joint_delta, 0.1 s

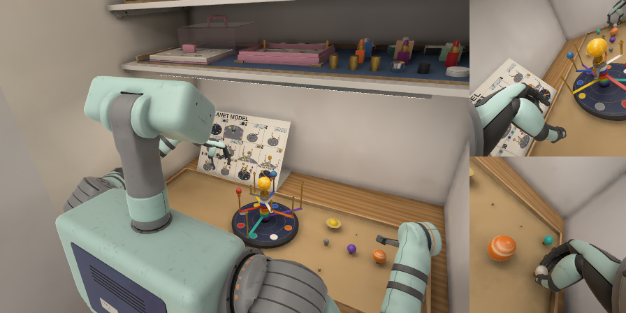R joints 23 29 13 96 52 -100 39, 522 -413 41, 0 0 -100, 98 -21 0, 13, tips 13 26 104, 20 52 105, 5 51 105. L joints 47 50 -14 98 102 -101 40, 531 235 196, -9 -15 -99, -87 50 0, 32, tips 13 -9 105, 13 -69 105, 5 -36 63. Torso joints 300. Base. Camera -220 -345 737, 72 50 -48, 54 -84 -6

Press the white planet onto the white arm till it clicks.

R519508510531545435522487t502517494i498491497m500492496 Lt500500500i500500500m500500500 B500500500
